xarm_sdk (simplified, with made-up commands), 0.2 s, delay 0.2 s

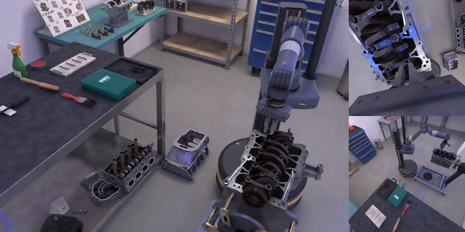R 651 -148 1048, 0 0 -100, -46 -89 0, 13. Base. Camera 1714 -376 1864, -80 -10 -60, -14 99 2
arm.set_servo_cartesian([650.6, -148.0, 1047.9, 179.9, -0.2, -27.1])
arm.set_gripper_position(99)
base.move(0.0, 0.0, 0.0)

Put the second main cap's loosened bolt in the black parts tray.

arm.set_servo_cartesian([650.5, -149.2, 1094.8, 179.9, -0.2, -27.2])
arm.set_gripper_position(0)
